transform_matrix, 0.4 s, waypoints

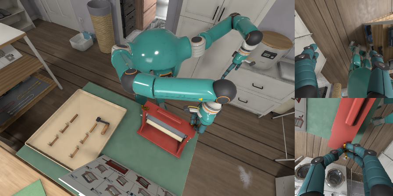R 544 6 239, 0 -1 -100, -95 33 0, 4, tips 0 -9 144, 12 11 146, -12 12 146. L 240 420 182, 0 0 -100, 42 -91 0, 126, tips 0 75 145, 12 -74 147, -12 -74 147. Base. Camera 727 -286 782, -55 19 -81, 26 96 5
right matrix: -0.326 -0.945 0.002 0.544 -0.945 0.326 -0.006 0.006 0.005 -0.004 -1.000 0.239; gripper: 0.004; thumb: 0.000 -0.009 0.144; index: 0.012 0.011 0.146; middle: -0.012 0.012 0.146
left matrix: 0.906 0.424 0.001 0.240 0.424 -0.906 -0.002 0.420 0.000 0.002 -1.000 0.182; gripper: 0.126; thumb: 0.000 0.075 0.145; index: 0.012 -0.074 0.147; middle: -0.012 -0.074 0.147
base: 0.000 0.000 0.000

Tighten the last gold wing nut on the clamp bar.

right matrix: -0.479 -0.878 0.002 0.544 -0.878 0.479 -0.007 0.007 0.005 -0.005 -1.000 0.239; gripper: 0.000; thumb: 0.000 0.016 0.128; index: 0.012 -0.011 0.136; middle: -0.012 -0.012 0.134
left matrix: 0.908 0.418 -0.003 0.240 0.418 -0.908 0.001 0.420 -0.002 -0.002 -1.000 0.182
